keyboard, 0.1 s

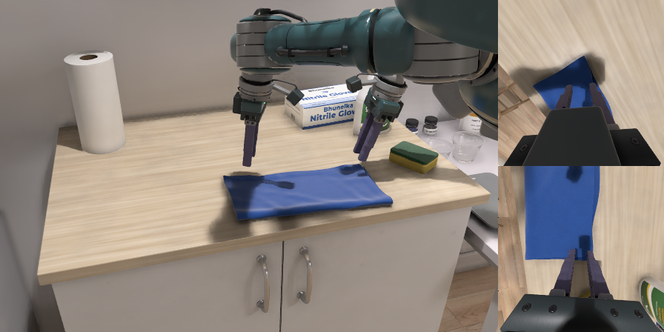R 244 515 942, -25 97 1, -14 -4 99, 22. L -3 499 898, -10 100 1, 20 1 98, 34. Camera 578, 0 50 86, 100 1 0

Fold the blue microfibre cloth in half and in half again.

R> d1 r5 w2 L> d11 r3 w1 e4 z4
